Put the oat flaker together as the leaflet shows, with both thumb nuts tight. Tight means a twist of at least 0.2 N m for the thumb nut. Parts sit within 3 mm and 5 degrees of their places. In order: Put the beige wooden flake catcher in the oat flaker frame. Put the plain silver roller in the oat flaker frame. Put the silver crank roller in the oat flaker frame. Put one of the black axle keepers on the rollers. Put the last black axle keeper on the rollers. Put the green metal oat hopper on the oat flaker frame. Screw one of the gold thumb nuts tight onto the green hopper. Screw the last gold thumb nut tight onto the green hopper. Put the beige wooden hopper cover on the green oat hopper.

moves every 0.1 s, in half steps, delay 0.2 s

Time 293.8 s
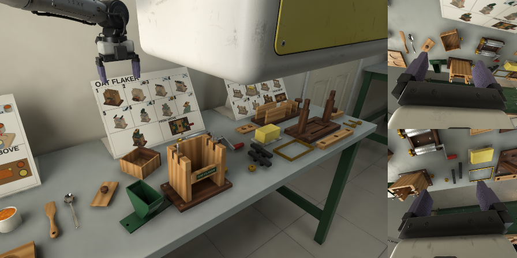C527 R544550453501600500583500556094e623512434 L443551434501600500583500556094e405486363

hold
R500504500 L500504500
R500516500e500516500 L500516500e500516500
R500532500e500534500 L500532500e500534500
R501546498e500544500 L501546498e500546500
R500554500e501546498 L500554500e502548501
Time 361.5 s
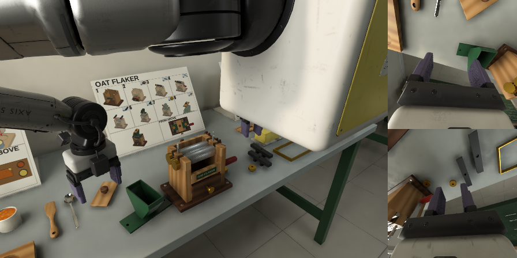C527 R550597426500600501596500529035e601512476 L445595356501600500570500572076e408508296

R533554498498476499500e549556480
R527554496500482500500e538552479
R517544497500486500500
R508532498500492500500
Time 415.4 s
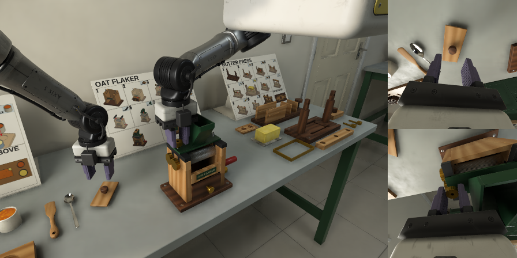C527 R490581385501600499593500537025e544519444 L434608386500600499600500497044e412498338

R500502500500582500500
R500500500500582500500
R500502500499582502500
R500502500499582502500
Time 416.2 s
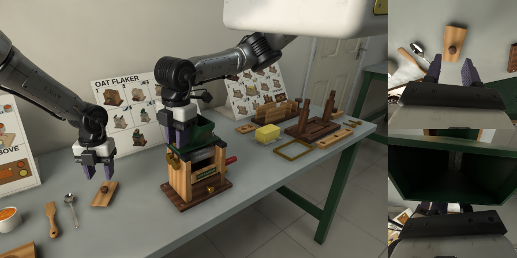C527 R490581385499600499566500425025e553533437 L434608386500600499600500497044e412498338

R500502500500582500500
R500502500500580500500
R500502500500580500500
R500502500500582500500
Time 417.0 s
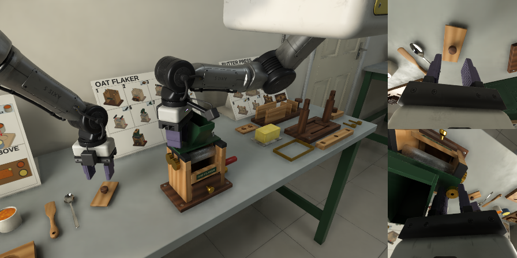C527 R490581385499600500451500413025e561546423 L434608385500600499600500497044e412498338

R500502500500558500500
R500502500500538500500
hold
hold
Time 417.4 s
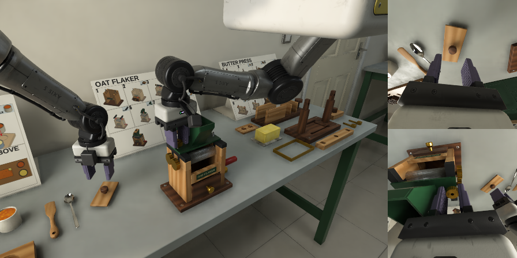C527 R490581385499600501418500443025e563550417 L434608385500600499600500497044e412498338

R500502500500500500514
R500502500500500500507
hold
hold
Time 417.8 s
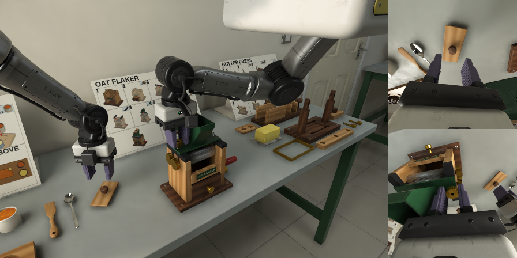C527 R490581385500600501417500445029e563550417 L434608386500600499600500497044e412498338

R500498500
R500494500
R500488500e495492511
R500488500e492488519
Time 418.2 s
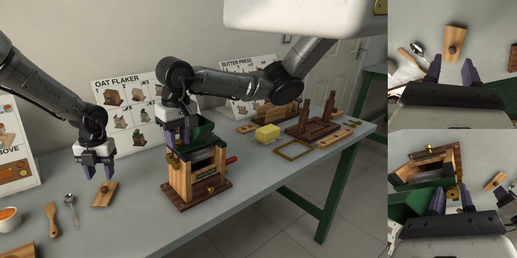C527 R490581385500600501417500444032e563550417 L434608386500600499600500497044e412498338

R500492500500496500500e491488521
R498496499500480500500e485476538
R499498497500458500500e477460557
R499498502500430500500
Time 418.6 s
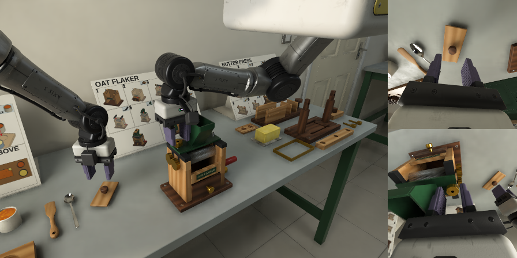C527 R490579385499600501421500439032e561547422 L434608385500600499600500497044e412498338

R502500501500408500500
R500500500498398499500
R500500500498396499500
R500498500499396502500
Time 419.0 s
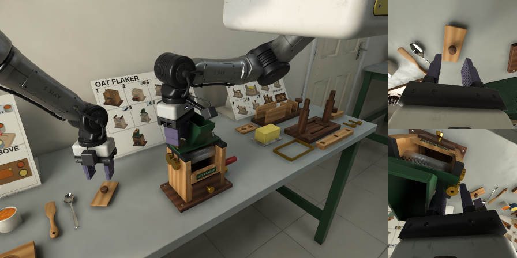C527 R490579385499600501472500404032e555537433 L434608385500600499600500497044e412498338

R500498500499396502500
R500500500500396500500
R500500500501396498500
R500500500498396499500
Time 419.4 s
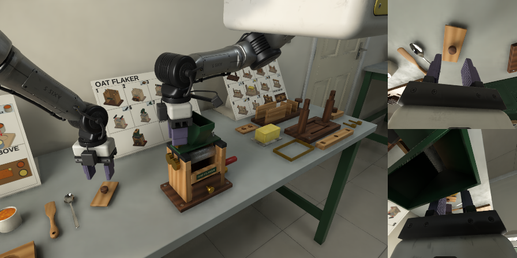C527 R490579385499600500548500412032e550527440 L434608386500600499600500497044e412498338

R499498502498396499500
R500498500500396500500
R498500499500396500500
R500500500500396500500
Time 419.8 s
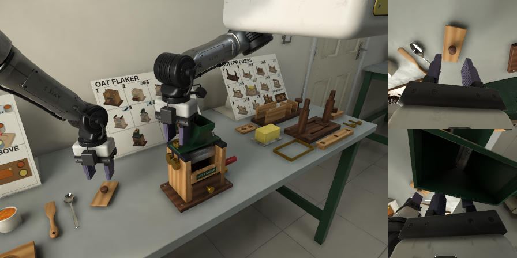C527 R490579385500600499596500472032e544517444 L434608386500600499600500497044e412498338

R500500500500396500500
R500500500498396499500
R500500500498396499500
R500498500500396500500
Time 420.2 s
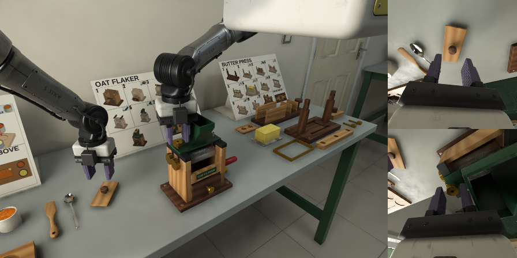C527 R490579384500600499592500539032e540510446 L434608386500600499600500497044e412498338

R500498500500396500500
R500500500500396500500e481470497
R500500500500396500500
R500500500500396500500
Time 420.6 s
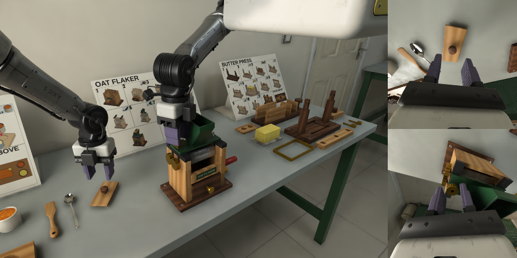C527 R490579385501600500537500593032e534501446 L434608386500600499600500497044e412498338

R499500502500398500500
R500500500500416500500
R500500500500438500500
R501500498500466500500
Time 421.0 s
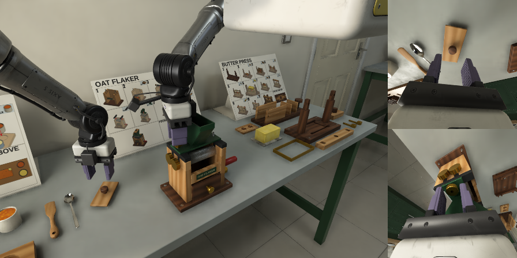C527 R490579385501600501457500590032e529493444 L434608386500600499600500497044e412498338

R500500500500488500500
R500504500
R499508502
R500510500
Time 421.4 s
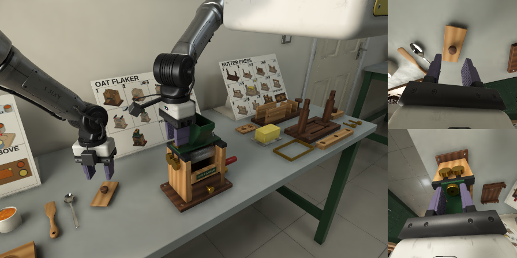C527 R490579385501600501444500583032e528492444 L434608386500600499600500497044e412498338

R500510500
hold
R500502500
R502500501500500500497
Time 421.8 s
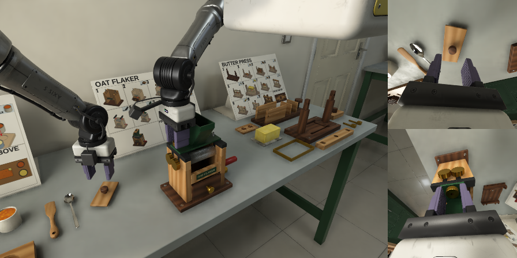C527 R490581385501600501444500583032e528493443 L434608386500600499600500497044e412498338

hold
R500500500
hold
hold
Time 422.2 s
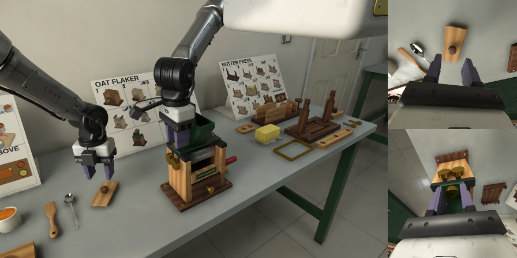C527 R490581385501600501444500583032e528493443 L434608386500600499600500497044e412498338

R500500500500500500497
hold
R500500500500500500497
hold
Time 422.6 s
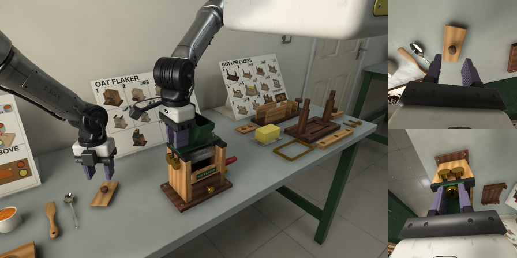C527 R490581385501600501444500583026e528493443 L434608386500600499600500497044e412498338

R500500500500500500497
hold
R500500500500500500497
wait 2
R500502500500508500500
R500502500500526500500
R500502500500548500500
R500502500500572500500
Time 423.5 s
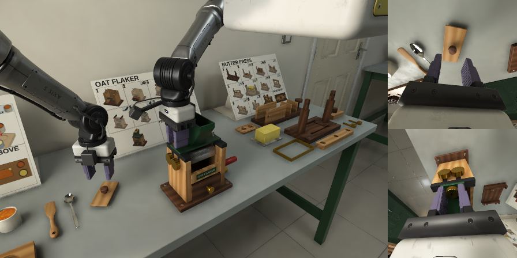C527 R490581385501600501448500585025e529494444 L434608386500600499600500497044e412498338

R500502500500586500500
R500502500500590500500
R500502500500590500500
R500502500500590500500
